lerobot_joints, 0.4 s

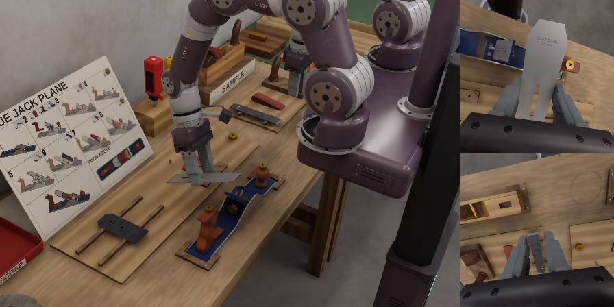R joints 15 28 32 120 2 0 -16, 319 -256 1015, 0 0 -100, 0 100 0, 28. L joints -2 27 57 76 -10 43 17, 338 206 999, -38 14 -92, -7 98 18, 51. Torso joints 896. Base. Camera -217 1101 1836, 38 -71 -59, -86 -51 5
{"right_j1.pos": 14.7, "right_j2.pos": 27.6, "right_j3.pos": 32.3, "right_j4.pos": 119.6, "right_j5.pos": 1.7, "right_j6.pos": 0.4, "right_j7.pos": -16.2, "right_grip.pos": 30, "left_j1.pos": -2.2, "left_j2.pos": 26.5, "left_j3.pos": 56.6, "left_j4.pos": 76.4, "left_j5.pos": -10.5, "left_j6.pos": 43.4, "left_j7.pos": 17.2, "left_grip.pos": 54, "t1.pos": 895.9, "forward.pos": 0.0, "left.pos": 0.0, "turn_left.pos": 0.0}

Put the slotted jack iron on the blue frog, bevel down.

{"right_j1.pos": 14.7, "right_j2.pos": 28.0, "right_j3.pos": 31.3, "right_j4.pos": 120.2, "right_j5.pos": 1.6, "right_j6.pos": 0.3, "right_j7.pos": -16.1, "right_grip.pos": 30, "left_j1.pos": -22.7, "left_j2.pos": 29.7, "left_j3.pos": 60.0, "left_j4.pos": 76.1, "left_j5.pos": -26.0, "left_j6.pos": 44.4, "left_j7.pos": 7.7, "left_grip.pos": 43, "t1.pos": 895.7, "forward.pos": 0.0, "left.pos": -0.2, "turn_left.pos": 0.0}
